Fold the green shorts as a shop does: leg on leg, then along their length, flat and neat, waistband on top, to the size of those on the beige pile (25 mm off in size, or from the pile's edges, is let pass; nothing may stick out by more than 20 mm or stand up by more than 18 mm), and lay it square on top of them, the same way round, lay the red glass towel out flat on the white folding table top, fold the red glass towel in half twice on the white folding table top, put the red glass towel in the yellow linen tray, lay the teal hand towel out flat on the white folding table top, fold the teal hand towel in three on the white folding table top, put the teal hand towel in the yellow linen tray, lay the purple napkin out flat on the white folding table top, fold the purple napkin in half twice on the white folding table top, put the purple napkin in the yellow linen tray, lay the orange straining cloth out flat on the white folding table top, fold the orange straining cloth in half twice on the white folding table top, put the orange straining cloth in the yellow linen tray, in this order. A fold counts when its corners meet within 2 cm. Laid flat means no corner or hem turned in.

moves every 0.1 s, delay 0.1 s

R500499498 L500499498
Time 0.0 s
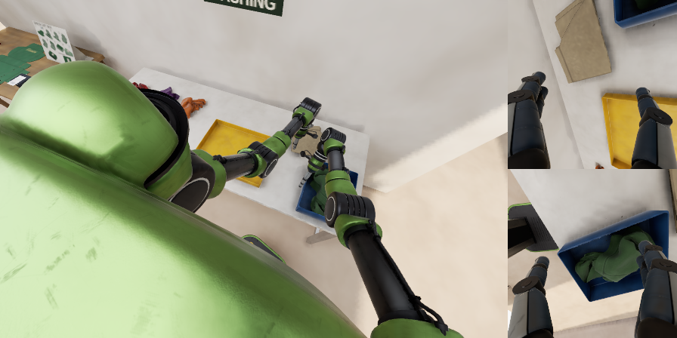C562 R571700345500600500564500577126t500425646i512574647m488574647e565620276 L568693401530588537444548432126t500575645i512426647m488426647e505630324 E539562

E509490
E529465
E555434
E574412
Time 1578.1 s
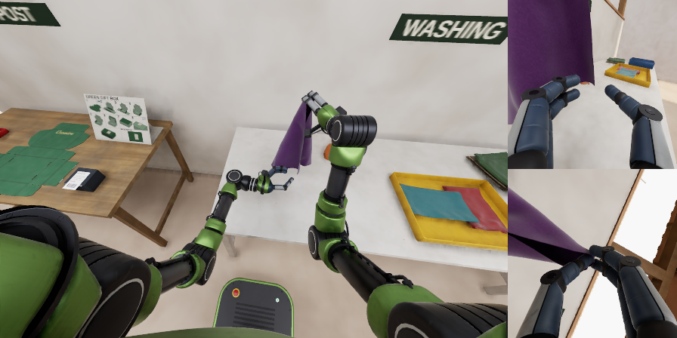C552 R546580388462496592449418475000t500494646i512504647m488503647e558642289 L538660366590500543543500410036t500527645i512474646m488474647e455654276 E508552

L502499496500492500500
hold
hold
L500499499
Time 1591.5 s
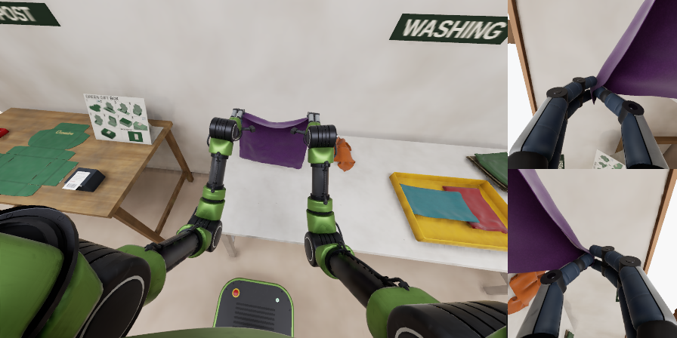C552 R561612407516506599500400506000t500494646i512504647m488503647e555644285 L486614417517507598500600492000t500507646i512498648m488496648e460645297 E508552

L500498499
hold
hold
hold
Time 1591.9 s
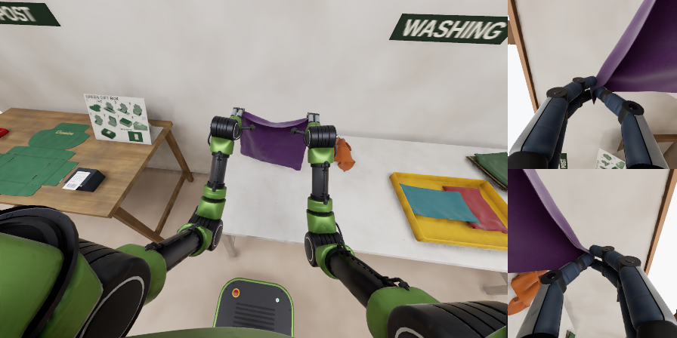C552 R561613407515506599501400506000t500494646i512504647m488503647e555644285 L486613417516508598499600492000t500507646i512498648m488496648e460645298 E508552

hold
hold
hold
hold
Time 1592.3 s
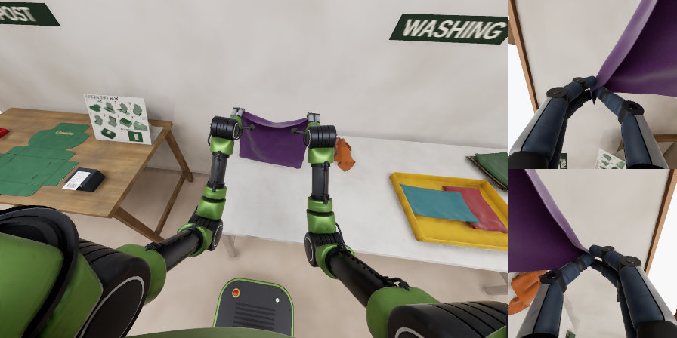C552 R561613407515507599500400507000t500494646i512504647m488503647e555644285 L486613417516508598499600492000t500507646i512498648m488496648e460645298 E508552

hold
hold
hold
hold
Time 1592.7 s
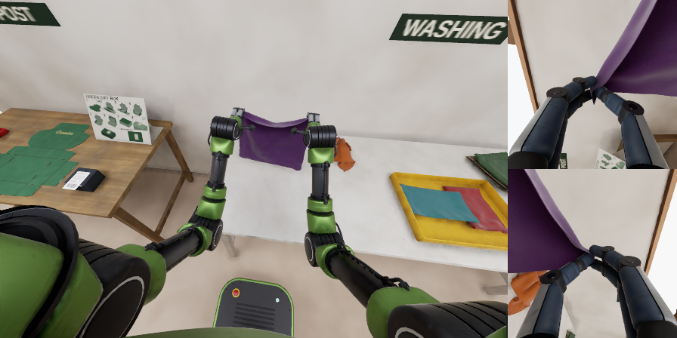C552 R561613407515506599500400506000t500494646i512504647m488503647e555644285 L486613417516508598499600492000t500507646i512498648m488496648e460645298 E508552

hold
hold
R501500501 L500499501
R501500504500501500500 L501500504500501500500
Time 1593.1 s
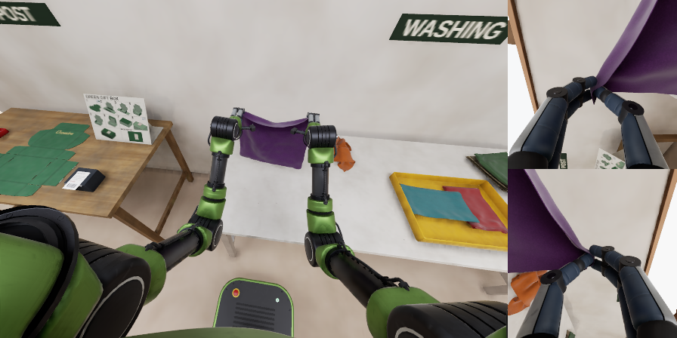C552 R561613407515506599500400507000t500494646i512504647m488503647e555644285 L486613417516508598499600492000t500507646i512498648m488496648e460645298 E508552

R502500509 L501500509
R502500512 L501501513
R503501514 L501500515
R503502514 L501500515
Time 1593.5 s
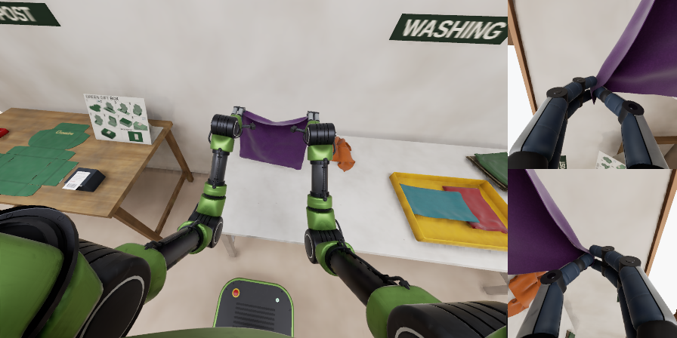C552 R561613411516507598500400507000t500494646i512504647m488503647e555643287 L486614421517508598499600492000t500507646i512498648m488496648e460644300 E508552

R504502514 L501501514
R504501514500501501500 L500501514
R504501514 L500501515
R503501515500501500500 L501501515
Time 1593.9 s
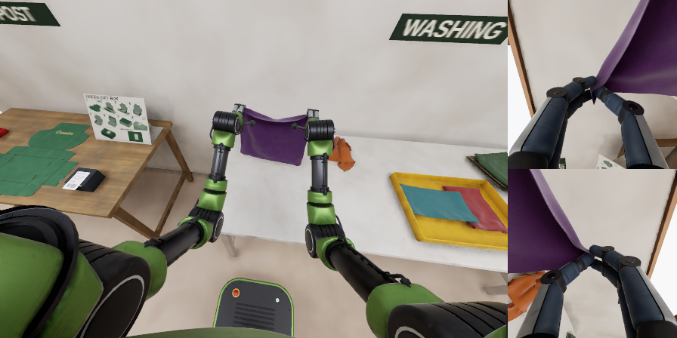C552 R563614416517507598501400507000t500494646i512504647m488503647e556641290 L486614427517508598499600492000t500507646i512498648m488496648e461642303 E508552

R503501515 L501501515
R503502515 L501501515
R503501515 L501501514
R503501515500501500500 L501501514501500500500
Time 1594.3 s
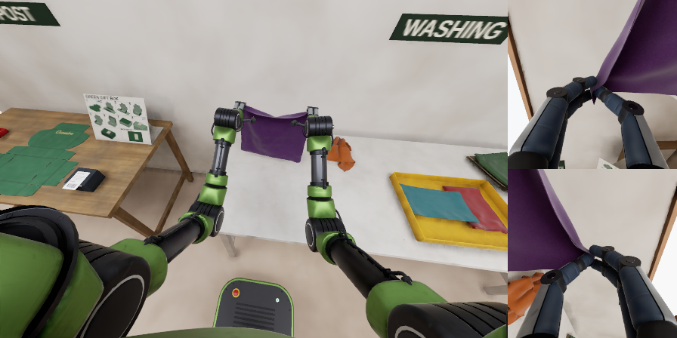C552 R564615422517507598501400507000t500494646i512504647m488503647e556638294 L487615432517508598499600492000t500507646i512498648m488496648e461639306 E508552

R503501514 L501501514
R503501514 L501501514
R503501514 L501500515
R503501515 L502501515
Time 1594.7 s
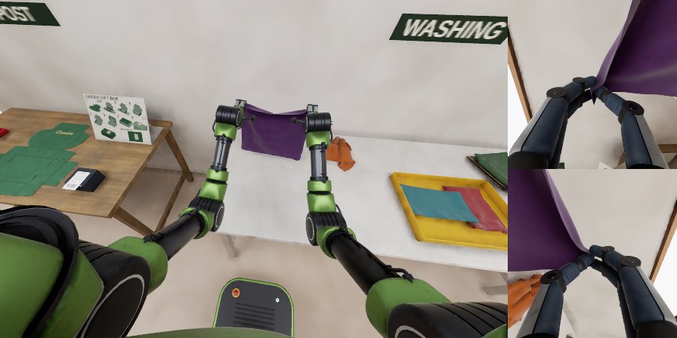C552 R565616428518507598501400507000t500494646i512504647m488503647e556635297 L487616438517507598499600493000t500507646i512498648m488496648e461636309 E508552

R503501515 L502502514
R503502514500501501500 L502501514
R503501514 L501501514
R503501513 L501500515
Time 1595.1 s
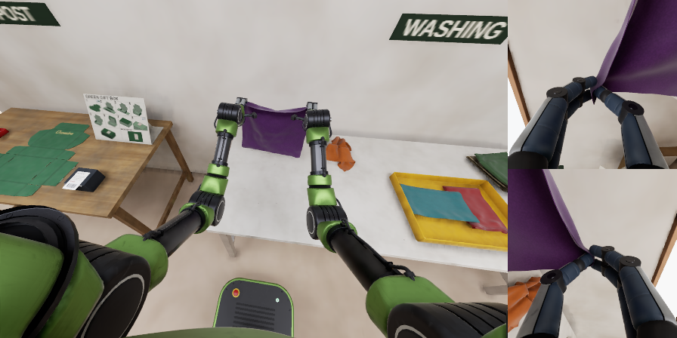C552 R566616433519507598501400507000t500494646i512504647m488503647e557632301 L488617444517507598499600493000t500507646i512498648m488496648e462633313 E508552

R503501514 L501501515
R503501514500501500500 L501501515
R504502514 L501501514
R504501514 L501501514
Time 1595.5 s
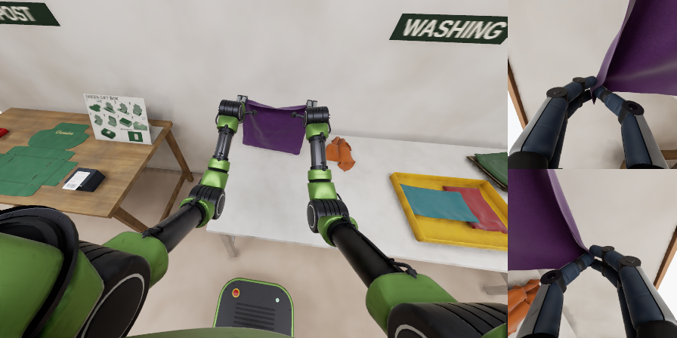C552 R567617439520507598502400507000t500494646i512504647m488503647e557629304 L488617449517507598499600493000t500507646i512498648m488496648e462630317 E508552

R503501511 L501500512
R502500509 L501500509
hold
hold
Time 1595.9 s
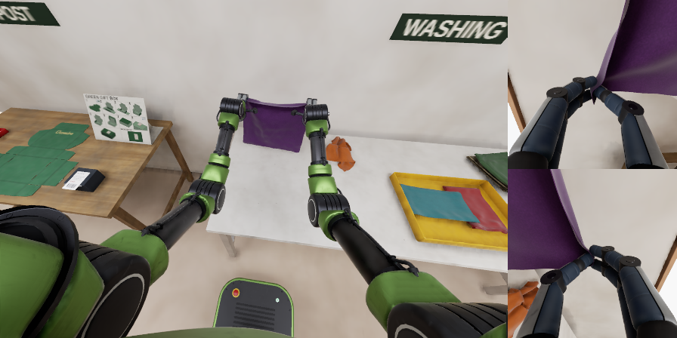C552 R568618443520507598502400507000t500494646i512504647m488503647e557625307 L489618454517507598499600493000t500507646i512498648m488496648e463626320 E508552

L500499499
hold
hold
hold
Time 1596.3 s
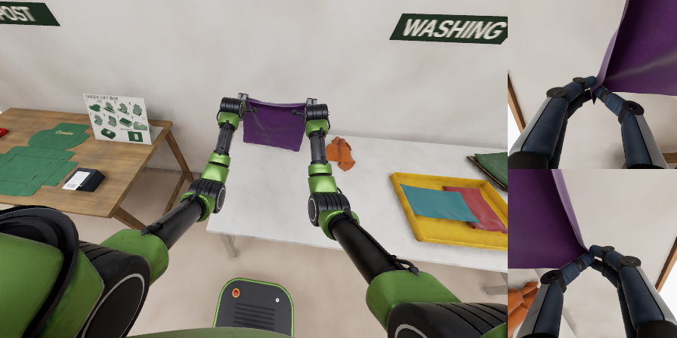C552 R568618443520507598502400507000t500494646i512504647m488503647e557625308 L489618454517507598499600493000t500507646i512498648m488496648e463626320 E508552

hold
hold
hold
hold
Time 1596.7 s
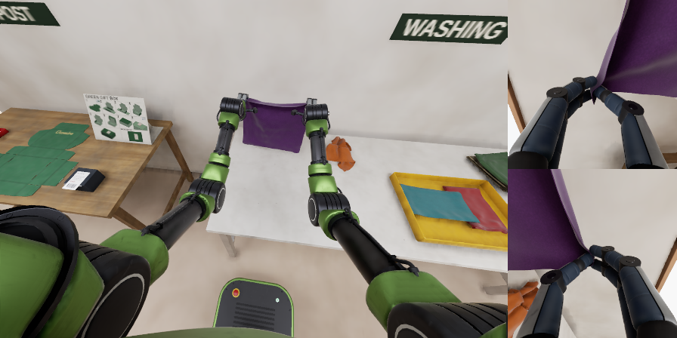C552 R568618443520507598502400507000t500494646i512504647m488503647e557625308 L489618454517507598499600493000t500507646i512498648m488496648e463626320 E508552

hold
hold
hold
hold
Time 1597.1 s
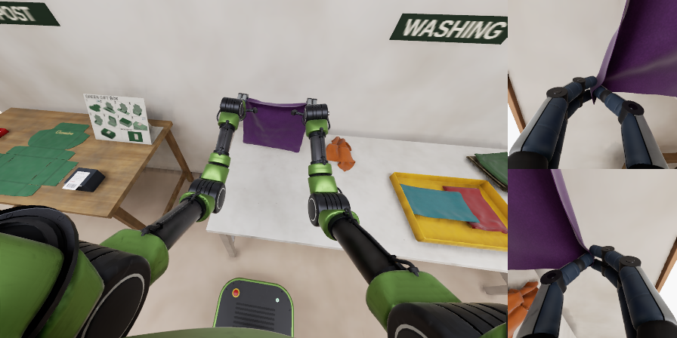C552 R568618443520507598502400507000t500494646i512504647m488503647e557625308 L489618454517507598499600493000t500507646i512498648m488496648e463626320 E508552

hold
hold
hold
hold
